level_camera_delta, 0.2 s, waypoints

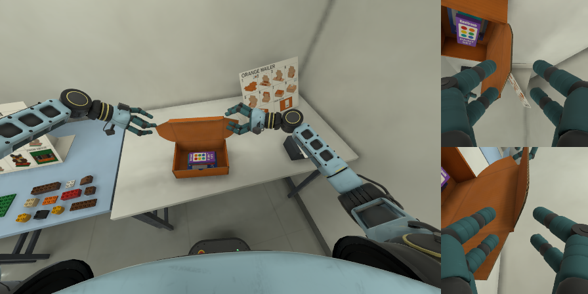R 39 405 435, -94 19 27, -11 -95 30, 40, tips 19 -28 131, 19 28 131, -19 28 131, -19 -28 131. L -292 431 432, 62 71 34, -49 1 87, 39, tips 19 28 131, 19 -28 131, -19 -28 131, -19 28 131. Base. Head -4 54. Camera 654, 0 81 59, 100 0 0

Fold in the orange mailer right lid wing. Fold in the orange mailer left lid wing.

R516505509535478481501t500500500i500500500m500500500r500500500 L500500500500500500501t500500500i500500500m500500500r500500500 B500500500
